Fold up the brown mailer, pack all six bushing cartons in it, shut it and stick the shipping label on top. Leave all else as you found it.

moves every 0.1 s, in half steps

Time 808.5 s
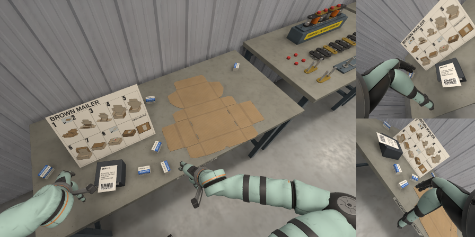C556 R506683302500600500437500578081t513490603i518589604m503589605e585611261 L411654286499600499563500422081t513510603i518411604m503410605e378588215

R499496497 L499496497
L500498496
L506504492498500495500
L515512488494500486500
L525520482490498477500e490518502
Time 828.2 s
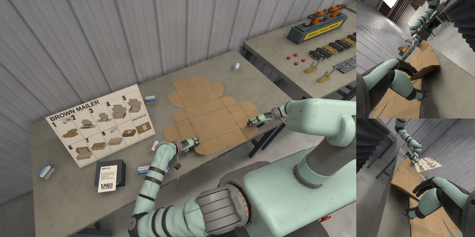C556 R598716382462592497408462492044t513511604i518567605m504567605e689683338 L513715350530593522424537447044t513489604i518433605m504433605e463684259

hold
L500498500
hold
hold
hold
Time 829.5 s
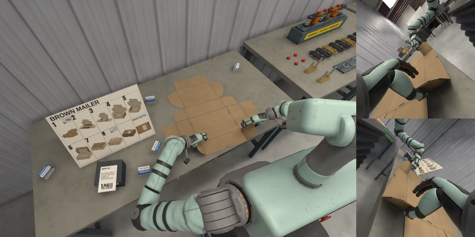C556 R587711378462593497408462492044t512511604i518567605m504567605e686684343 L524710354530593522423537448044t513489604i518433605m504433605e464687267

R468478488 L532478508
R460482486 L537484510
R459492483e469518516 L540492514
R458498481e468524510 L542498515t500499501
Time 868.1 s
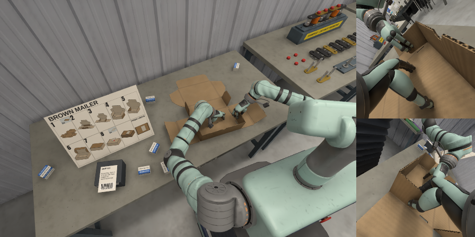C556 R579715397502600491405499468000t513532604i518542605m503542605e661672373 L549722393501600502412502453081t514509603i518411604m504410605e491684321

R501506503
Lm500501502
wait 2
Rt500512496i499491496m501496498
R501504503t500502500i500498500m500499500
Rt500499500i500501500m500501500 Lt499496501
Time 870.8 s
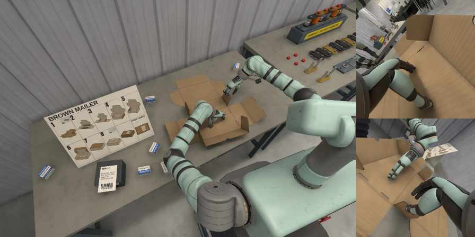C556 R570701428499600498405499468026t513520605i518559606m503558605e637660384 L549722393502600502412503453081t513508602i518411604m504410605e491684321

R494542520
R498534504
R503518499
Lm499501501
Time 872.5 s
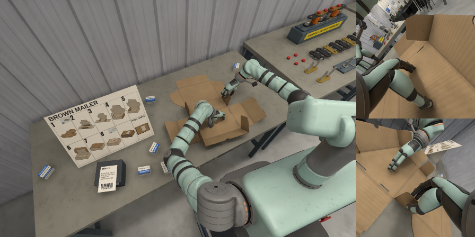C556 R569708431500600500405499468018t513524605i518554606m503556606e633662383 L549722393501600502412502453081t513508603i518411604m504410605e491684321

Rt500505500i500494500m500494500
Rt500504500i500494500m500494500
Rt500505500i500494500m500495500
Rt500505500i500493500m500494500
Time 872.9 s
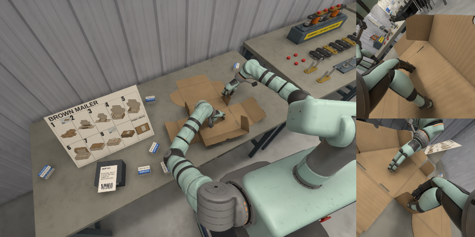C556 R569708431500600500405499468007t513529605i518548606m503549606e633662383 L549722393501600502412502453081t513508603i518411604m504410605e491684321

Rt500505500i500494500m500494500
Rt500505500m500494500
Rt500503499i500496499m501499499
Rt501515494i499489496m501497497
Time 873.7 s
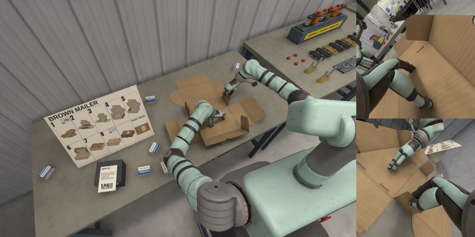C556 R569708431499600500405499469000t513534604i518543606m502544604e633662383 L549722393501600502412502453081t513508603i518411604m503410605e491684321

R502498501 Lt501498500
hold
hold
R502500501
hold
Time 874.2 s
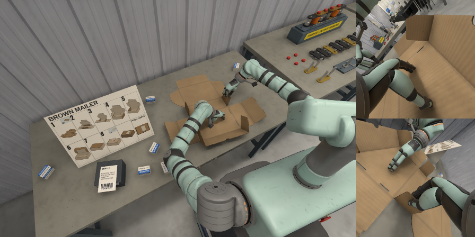C556 R569708431499600500405499469000t513533604i518543606m505543605e633662383 L549722393502600502412503453081t513507602i518411604m503410605e491684321

R503502499502500501500
R504508493504500500500
R505508487504500500500 Lt502499500
R507504483505500503500 Lt502499501m499502501
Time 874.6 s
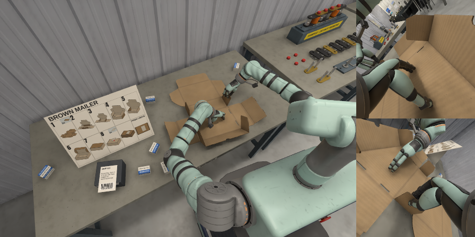C556 R569708430498600503405500469000t512533604i518543606m505543604e636663383 L549722393502600502412503453081t513507602i518411604m503410605e491684321

R507504479510500503500
R507504470513500505500
R508504463515500506500
R509508462515500506500
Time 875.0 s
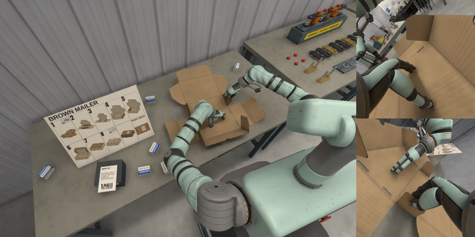C556 R570707424494599515405499469000t512533604i518543606m505543604e646667380 L550722393502600502412502453081t513508603i518411604m503411605e491684321

R510512463515498506500
R510516463513498505500t507529485
R508516472510500503500
Lm499500502
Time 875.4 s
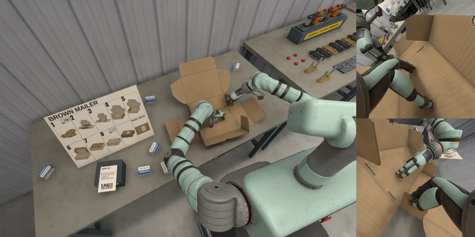C556 R571708419491596526405499469000t512533604i518543606m505543604e655670376 L550722393501600502412502453081t513508603i518411604m503411605e491684321

hold
hold
hold
R502510496
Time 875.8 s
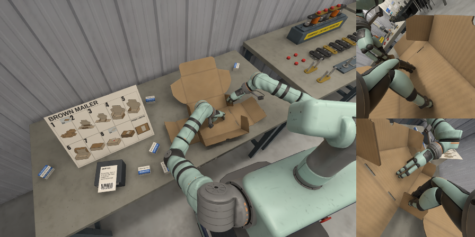C556 R571708419491596525405499469000t512533604i518543606m505543604e655670376 L550722393502600502412503453081t513508603i518411604m503410605e491684321

Lm500500501
hold
Rt508529484m499493496 Lt503499500
hold
hold
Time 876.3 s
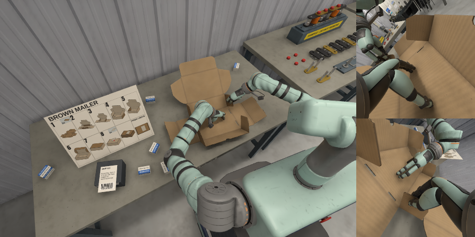C556 R571708418491596525405499469000t512534604i518543606m504543604e656671376 L549722393501600502412502453081t513508603i518411604m504410605e491684321

Rm500493497
hold
hold
R505514487 L498488499t501490503i500507501m500504500
R508518475 L498454499t500484502i500513501m500509500
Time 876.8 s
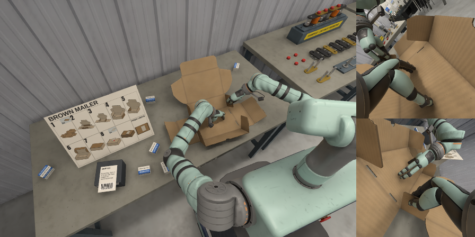C556 R572709417491596525405499469000t513534604i518543606m504544604e656671376 L549719393500600501412501453078t514503604i518415605m503412606e490683321

R510520472 L500418500t498483501i500515501m500512499
R511524470 L501400498t498489500i500512500m500511500
R511526470 L496394491501500503500t499492499i500512500m500512500
R510526472 L486402479504502502500t500493500i500512500m500512500
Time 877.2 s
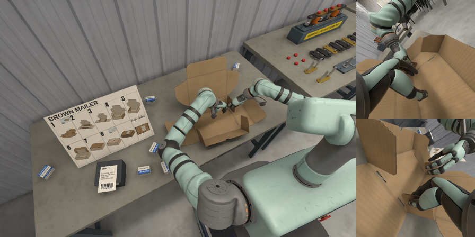C556 R574713411491596525405499469000t514534604i518543606m504544604e660673373 L549698392499600502412500453047t512488604i518431605m503426605e485673326

R507528474 L463436458509508505500t500492500i500512500m500512500
R505528478 L438472436514512507500t500492500i500505500m500512500e439504448
R501520485 L424486425517514507500t500498500i500505500m500505500e432516427
L420490420519514507500t500497500m500505500e431510415
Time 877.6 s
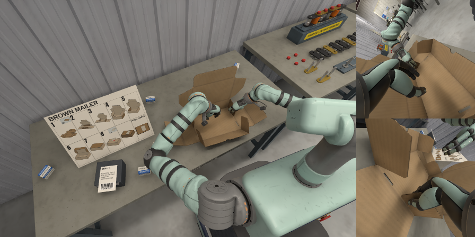C556 R575717408491596525405499469000t514534604i518543606m504544604e662676370 L537691381495599513408501460030t513481605i518439605m503438605e472671316

L423500422518514509500t501495499i500505499m500502499e438508407
R502502496i497478489m499494498 L432516431514514507500t502481495i500513497m500507498e453514408
L455544456509510505500t500499500i500501500m500501500
L479566480t500492498i500505499m500504500
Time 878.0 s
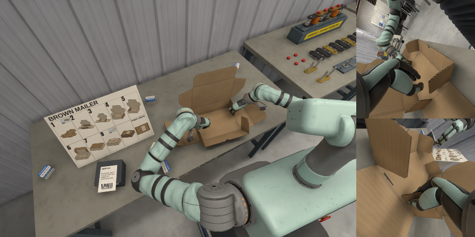C556 R574717408491596525405499469000t514534604i518543606m503544605e662676370 L523698367492596525405500469015t514472603i518447604m503442604e462675297

R503504499 L492566494t499509502i500493501m500499501
L497550496499500502500i500495501
L501526498
L501508498
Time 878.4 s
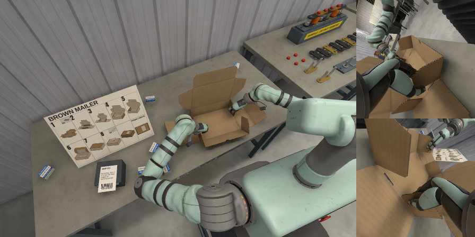C556 R575717408491596525405499469000t514534604i518543606m502544605e662676370 L522707367491596525405500469024t513479604i518442605m503442605e464681292

hold
hold
L502496496500502500500t500497500i500503500m500502500
L503496495500504500500t500495500i500505500m500505500
Lt500495500i500505500
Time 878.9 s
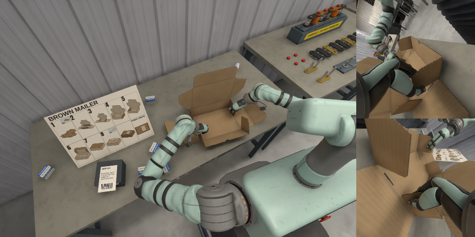C556 R575717408491596525405499469000t514534604i518543606m502544605e662676370 L522707366492596525405499470021t513478604i518444605m503443605e464681292

Lt500496500i500506500m500505500
Rt505528485i497478488m501495497 L501498498t500496500i500506500m500505500
Lt500496500i500506500m500505500
Lt500496500i500506500m500505500
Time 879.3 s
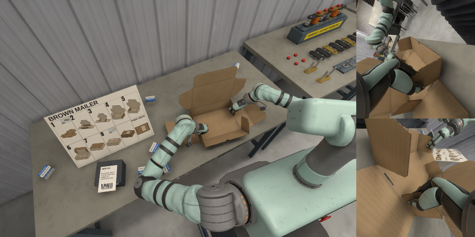C556 R575717408491596525405499469000t514534604i518543606m502544605e662676370 L523707366492596525404499470011t513473604i518450606m503449605e464681292

Lt500496500i500506500m500505500
L501504498t500496500i500506500m500505500
L502510501496500498500t500496500m500505500
L501508507490500497500t500498500m500503500
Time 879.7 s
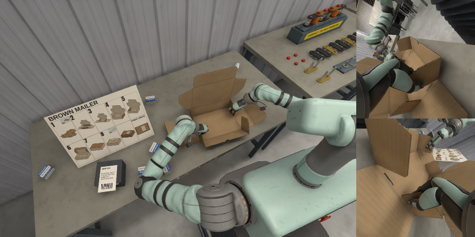C556 R575717408491596525405499469000t514534604i518543606m503544605e662676370 L523708366492597524404500470001t513469605i518456606m503455605e464681292

Rt504528485m501494498 L497504514487500495500t501490496i499509496m500502498
L495506522480500494500t502479491i498515493m500505497
L495508527477500492500t503472485i498519490m501507495
L495512527475500492500
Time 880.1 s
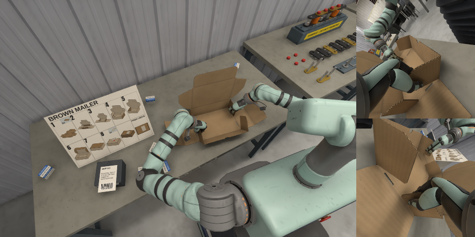C556 R575717408491596525405499469000t514534604i518543606m503544605e662676370 L522710370497599510404500470000t513467604i519458605m503457604e466679299

L494514524472500492500t503473486i496519490m501508496
L492518523472500492500i497520490
R501502498502500501500 L490522524475500492500
R502504496514500503500 L492526520483500493500
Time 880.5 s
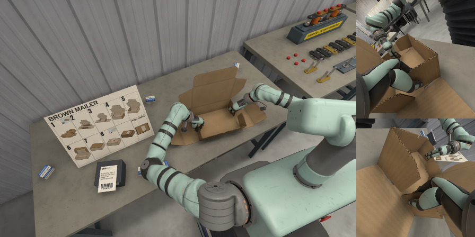C556 R575717408490596526405499469000t514534604i518543606m503544605e663676370 L521714375504599488404500471000t513467604i518458606m505456605e470676309

R502504496528500508500 L493524514492500498500
R503504495533500510500t503528485 L495516506497500501500
R503504495533502510500
R503504495535502511500e518538457
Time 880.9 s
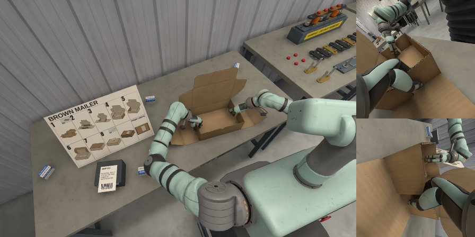C556 R575717408484587547405499469000t514534604i518543606m503545606e667681363 L520717377505598484404500471000t513467604i518457606m505456605e472676311

R500504496535500511500
R500504496535500511500m501492496
R500502496533502510500
R500500496521502507500
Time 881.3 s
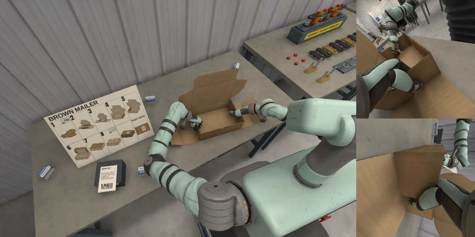C556 R575717408478571567405499470000t514534604i518543606m503544606e670689354 L520717378505599484404500471000t513467604i518457606m505456605e472676311

hold
R501504498
hold
Lt503480491i498515493m499507496
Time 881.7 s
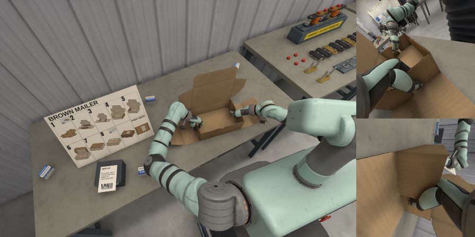C556 R575717408477569568405499470000t514534604i518543606m503544606e670689353 L520717378505599484404500471000t513467604i518457606m505456605e472676311

Lt501493498i499505498m500502499
L500502500t500501500i500499500m500499500
Lt500501500
Lt500502500i500498500m501498500
Lt500502500i500498500m501497500
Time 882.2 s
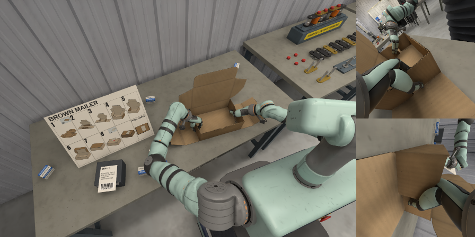C556 R575717408477570568405499470000t514534604i518543606m503544606e671689353 L520718378505599484404500471001t513469604i518455606m505455605e472676311

Lt500505500i500493500m501494500
Lt500511500i500485500m499489500
Lt500513500i500485499m499487500
Lt500509500m498490500
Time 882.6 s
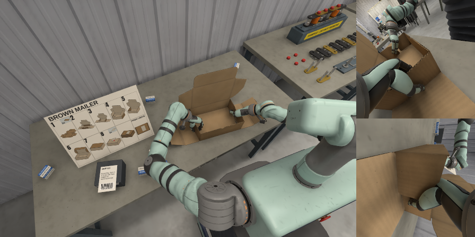C556 R575717408478569568405499470000t514534604i518543606m503544606e671689353 L520718378505599484404500471021t513478604i518444606m505445605e472677311

Lm499494500
hold
L501492498
L501468498
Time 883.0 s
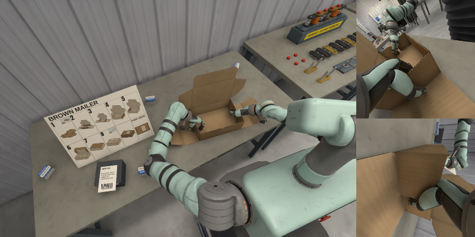C556 R575717408478569568405499470000t514534604i518543606m503544606e671689353 L520717378505599484404500471031t513482604i518439605m504439605e472676311

L502440501
L497416501502496496500e483468507
L488406501506492492500e478470495
L465428498518484482500
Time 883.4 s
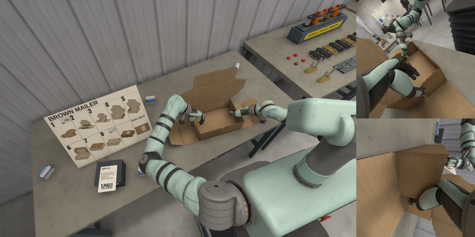C556 R575717408478569568405499470000t514534604i518543606m503544606e671689353 L518701378508599487405503468031t513483604i518439605m504439605e468670311

L439460496527474474500
R501502498 L414494487528472472500
L400522480525476473500
L398534474520480479500
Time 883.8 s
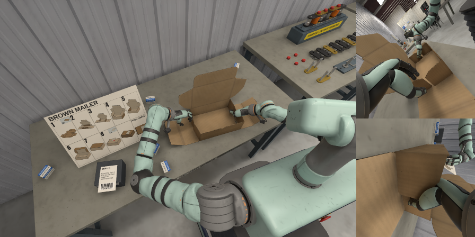C556 R575717408478569568405499470000t514534604i518543606m503544606e671689353 L502698377528595511416529454031t513483604i518439605m504439605e462677293

L400538471517482484500
L405540471515484485500
L406538472514486487500
Rt503528485i497479489m501492495 L421532479512488490500
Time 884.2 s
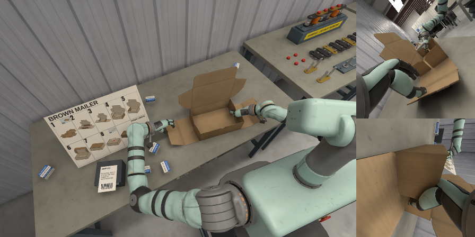C556 R575717408478569569405499470000t514534604i518543606m503544606e671689353 L480706371537589526427545449031t513483604i518439605m504439605e462682280

L442528486508490493500
L487528495505494496500
L527528505
L540524510
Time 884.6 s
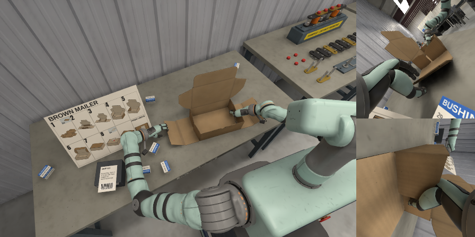C556 R575717408478569569405499470000t513534604i518543606m505544605e671689353 L476713370539586531431550448031t513483604i518439605m504439605e464686278

L536520509
L529518508
L524514506
L514506503
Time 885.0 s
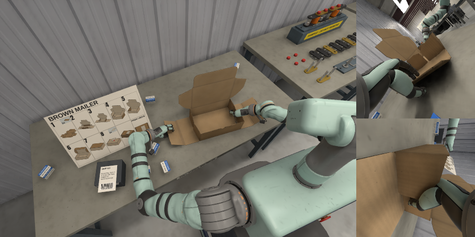C556 R575717408478569569405499470000t513534604i518543606m505544605e671689353 L482717372539587531431550448031t513483604i518439605m504439605e467689279

L506500501
hold
hold
L504492502498504504500t500497500i500501500m500502500
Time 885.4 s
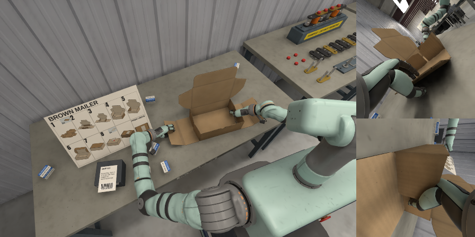C556 R575717408478569569405499470000t513534604i518543606m505544605e671689353 L483718372539587531431549448031t513483604i518439605m504439605e468690279

L507488504496510507500t500495500i500504500m500505500
L515482506492516512500
L524476506488520519500t499496500i500504500m500505500
L528472508488526523500t499497500i500504500m500505500
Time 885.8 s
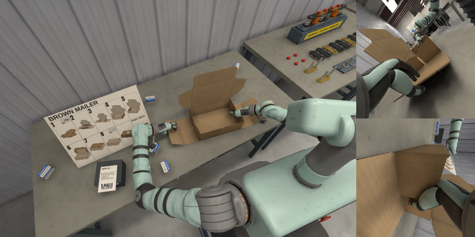C556 R575717408478569569405499470000t513534604i518543606m505544605e671689353 L486715374533592522421540453022t513478604i518442605m504444605e465685285

L532470508487528525500t500502500m500505500
L535472511486528527500i500504500m500505500
L535476511489526526500i500503500m500505500
L521484507494516515500i500504500m500505500
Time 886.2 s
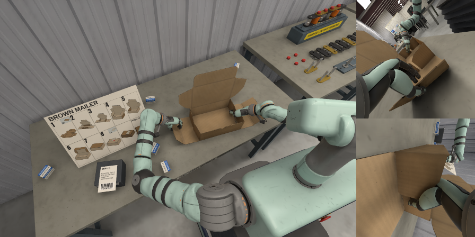C556 R575717408478569569405499470000t513534604i518543606m505544605e671689353 L493709376516598507406518470019t513481604i518447605m504450605e463677296

Li500504500m500505500
L503496499500502500500i500504500m500505500
L501498498i500504500m500505500
Li500504500m500504500
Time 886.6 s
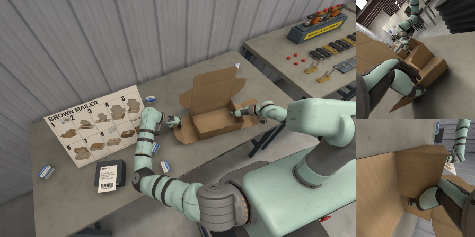C556 R575717408478569569405499470000t513534604i518543606m505544605e671689353 L493709376516599506406517472014t513481604i518452605m504456605e463676297

Li500504500
Li500504500
L504496500i500504500
Rt504528486m499491495 Lt500496500i500501500
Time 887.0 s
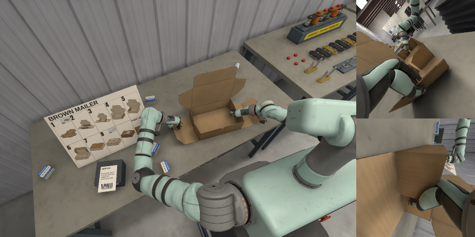C556 R575717408478569569405499470000t513534604i518543606m505544605e671689353 L493709376516599506406517472011t513481604i518456605m504458605e463676297

Lt500490498i499503498m500503498
Lt501482496i499507496m500505497
Rm501494496 Lt502479494i499510495m500506497
hold
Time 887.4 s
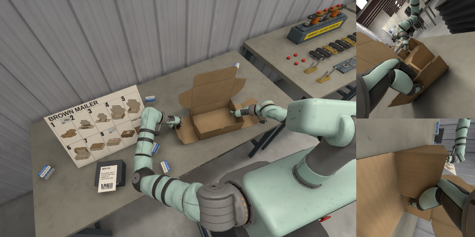C556 R575717408478569569405499470000t513533604i518543606m502544605e671689353 L493709376516599506406517472000t513472603i517461603m504460604e463676297

Lt501485495i499507497m500507497
Lt501485495i499507497
Lt501484494i499508497m501508497
Lt502482494i500509497m502508497
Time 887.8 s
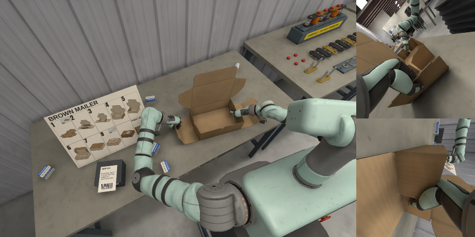C556 R575717408478569569405499470000t513533604i518543606m503544605e671689353 L493709376516599506406517472000t513472604i516461603m503461604e463676297

Lm502508496
hold
hold
L506488501498500504500
